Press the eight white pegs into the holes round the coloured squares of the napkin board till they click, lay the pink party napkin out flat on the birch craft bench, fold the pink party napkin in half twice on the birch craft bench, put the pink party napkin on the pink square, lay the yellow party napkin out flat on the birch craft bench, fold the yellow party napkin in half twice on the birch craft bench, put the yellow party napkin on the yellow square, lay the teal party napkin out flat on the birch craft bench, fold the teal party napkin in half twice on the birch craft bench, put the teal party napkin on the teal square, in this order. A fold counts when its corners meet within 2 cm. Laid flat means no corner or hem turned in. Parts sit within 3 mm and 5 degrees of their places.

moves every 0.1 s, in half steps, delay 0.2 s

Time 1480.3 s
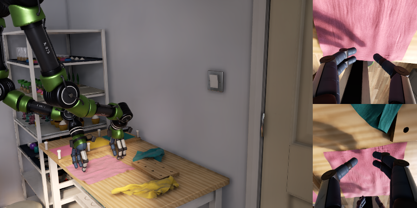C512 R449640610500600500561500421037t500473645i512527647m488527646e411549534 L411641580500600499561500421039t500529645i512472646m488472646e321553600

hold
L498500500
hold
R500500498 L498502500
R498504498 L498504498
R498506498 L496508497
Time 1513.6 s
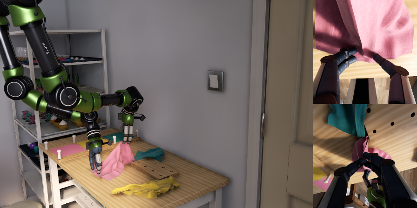C512 R461620605489599496532500405000t500495646i512504647m488504647e412549530 L428646584499600501544502410037t500528645i512473646m488474646e343552600

hold
Lt500499501i500503500m500502500
Lt500497501i500505500m500505500
Lt500496500
Lt500496500i500505500m500505500
Lt500495500i500504500m500505500
Li500504500m500505500
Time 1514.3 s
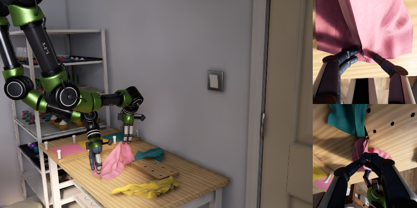C512 R461620605489599496532500405000t500495646i512504647m488504647e412549530 L428646584499600501544501410031t500526645i512478646m488477646e343552600

Lt500495500i500504500m500505500
Lt500495500i500504500m500505500
Lt500495500i500504500m500505500
Lt500495500i500504500m500505500
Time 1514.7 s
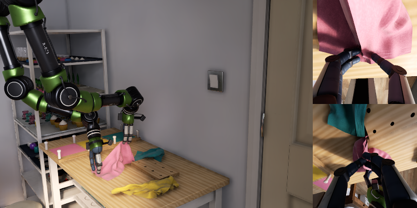C512 R461620605489599496532500405000t500495646i512504647m488504647e412549530 L428646584499600501544501410024t500523645i512482646m488483646e343552600

Lt500495500i500504500m500505500
Lt500495500i500505500m500505500
Lt500495500i500505500m500505500
Lt500495500i500505500m500505500
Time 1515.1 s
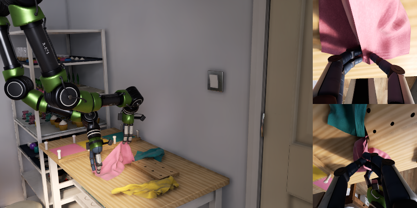C512 R461620605489599496532500405000t500495646i512504647m488504647e412549530 L428646584499600501544501410016t500520646i512487646m488488647e343552600

Lt500495500i500505500m500505500
Lt500495500i500505500m500505500
Lt500494500i500505500m500505500
Lt500494500i500505500m500505500
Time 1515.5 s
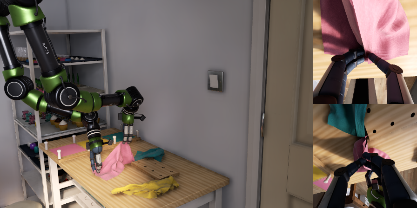C512 R461620605489599496532500405000t500495646i512504647m488504647e412549530 L428646584499600501544501410007t500516646i512492647m488493647e343552600

Lt500494500i500505500m500505500
L493508503t500493500i500505500
Lt500492499
L493508503t500494497i500503498m500504498
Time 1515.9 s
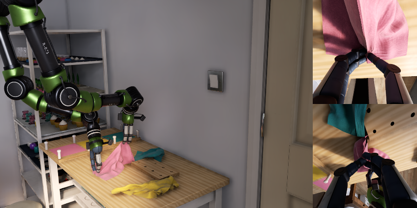C512 R461620605489599496532500405000t500495646i512504647m488504647e412549530 L428646584499600501544501410001t500514647i512496647m488496648e343552600

Lt500490496i500507497m500508497
Lt500488495i500509496m500510496
L494506501m500509496
hold
L494506501
hold
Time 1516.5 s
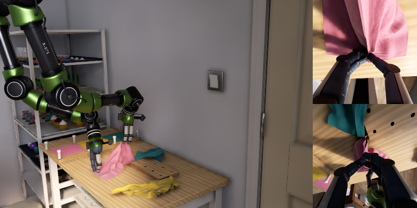C512 R461620605489599496532500405000t500495646i512504647m488504647e412549530 L428646584499600501544501410000t500513647i512498647m488497647e343552600

hold
Lt500485494i500510495m500511495
L494504501t500475487i500518490m500519490
L490498500t500465478i500526484m500527484
R498498500 L488488500t500464477i500527483m500528483
L484476497500502500500m500527483
R496496499500500498500 L482466497i500524484
L482460497
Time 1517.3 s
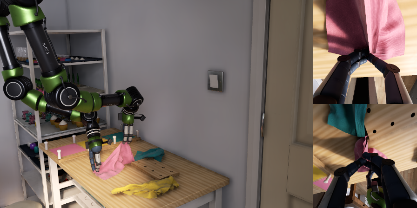C512 R461620605489599496532500405000t500495646i512504647m488504647e412549530 L427645584499600501544502410000t500511645i512501646m488499646e342552600

R496496499 L480460496498502498500
R496496499500498498500 L480460496
L478460498500502498500
L478460498503502496500
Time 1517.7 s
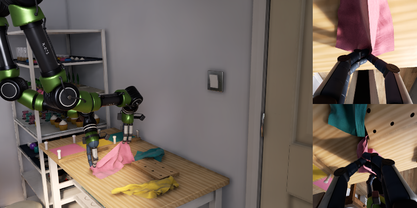C512 R461620605490599496532500405000t500495646i512504647m488504647e412549530 L425638584500600501543501410000t500510645i512501646m488499646e337553600

R498498500500500498500 L476462499
R498496502 L477462502501502496500
R498496502500500498500 L477460504501502496500
L476460506
